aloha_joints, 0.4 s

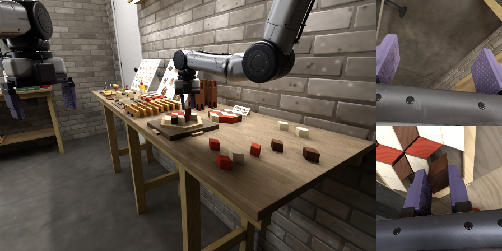R joints 12 6 14 83 3 -97 39, 466 -365 92, 0 0 -100, -80 -60 0, 25. L joints 39 19 -54 85 41 -96 48, 517 106 178, 0 0 -100, 0 -100 0, 94. Torso joints 775. Base. Camera 0 294 274, 55 -78 -31, -82 -57 -3
[0.680, 0.334, -0.947, 1.485, 0.723, -1.668, 0.833, 1.00, 0.216, 0.111, 0.236, 1.454, 0.053, -1.693, 0.673, 0.26, 0.775, 0.000, 0.000, 0.000]

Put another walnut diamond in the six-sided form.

[0.679, 0.334, -0.947, 1.485, 0.724, -1.668, 0.832, 1.00, 0.212, 0.109, 0.237, 1.444, 0.053, -1.676, 0.673, 0.00, 0.775, 0.000, 0.000, 0.000]
